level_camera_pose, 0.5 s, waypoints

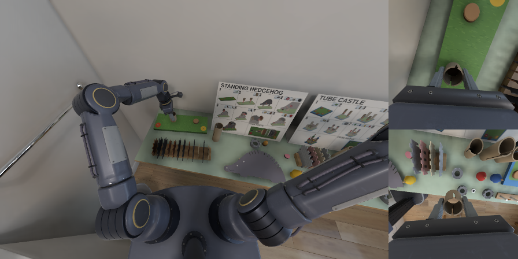R 710 473 157, 0 100 0, 100 0 2, 44. L -136 621 549, 17 98 2, 12 0 -99, 44. Base. Head 0 54. Camera 683, 0 82 58, 100 0 0
R677618289500600500600500502044 L466655387517598502512500401044 B500500500 E500500

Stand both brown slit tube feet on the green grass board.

R677618289500600500600500502042 L466658387517598502513500401042
